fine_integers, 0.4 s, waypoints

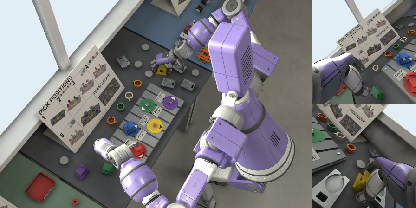R 509 -177 16, 0 -1 -100, 94 34 0, 61, tips 15 9 125, 24 85 126, 7 85 125, -10 40 66. L 440 390 182, 1 0 -100, -98 18 -1, 56, tips 15 -11 125, 24 -82 126, 6 -82 125, -10 -41 66. Base. Camera 32 742 1623, 22 -40 -89, -85 -52 2
50926,-17653,1640,18010,25717,-91,6100,1518,905,12452,2357,8505,12555,674,8505,12532,-989,4023,6598,43977,39035,18177,-20139,24074,-81,5582,1467,-1122,12464,2360,-8177,12582,631,-8233,12540,-979,-4055,6580,0,0,0

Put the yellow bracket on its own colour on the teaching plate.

50844,-17711,1540,18008,25717,-93,4704,1528,1627,12455,2355,7643,12556,672,7646,12537,-1011,4024,6653,43976,39038,18174,-20140,24074,-80,5620,1478,-1044,12462,2341,-8269,12581,629,-8232,12541,-977,-4056,6588,-3,-2,0
